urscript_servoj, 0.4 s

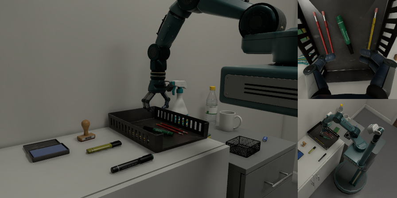R joints 20 -31 57 91 3 31 -80, 553 28 894, 1 3 -100, 4 100 3, 50, tips 0 -33 110, 10 32 110, -10 32 111. Torso joints 780. Camera -160 617 1119, 78 -60 -19, -61 -79 0
servoj([0.3577, -0.5469, 0.9992, 1.5832, 0.0565, 0.5467, -1.3917])
rq_move(134)
set_thumb([0.000, -0.033, 0.110])
set_index([0.010, 0.032, 0.110])
set_middle([-0.010, 0.032, 0.111])
set_torso([0.780])

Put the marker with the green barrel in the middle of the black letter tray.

servoj([0.3904, -0.5936, 0.8062, 1.7417, 0.0543, 0.5870, -1.3747])
rq_move(135)
set_thumb([0.000, -0.032, 0.110])
set_middle([-0.010, 0.032, 0.110])
